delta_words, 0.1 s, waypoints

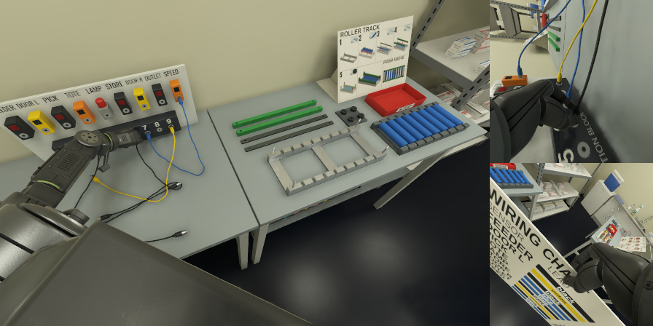R 759 259 -138, -16 98 -10, 80 19 56, 0, tips 12 33 104, 18 43 105, 3 43 104, -11 41 102, -23 41 92. L -416 621 545, -26 73 63, -92 0 -38, 1, tips 12 -30 105, 14 -50 106, 6 -37 53, -8 -36 47, -18 -35 43. Base. Head 23 54. Camera 1532, 0 81 58, 100 0 0

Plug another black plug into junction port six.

R up 1 away 1 open 1t501529483i498478487m501495498r502495498l501500500 L left 1 away 2 tipaway 0 close 1t503466482i506534480m500500501r500501500l500500500 B500499500
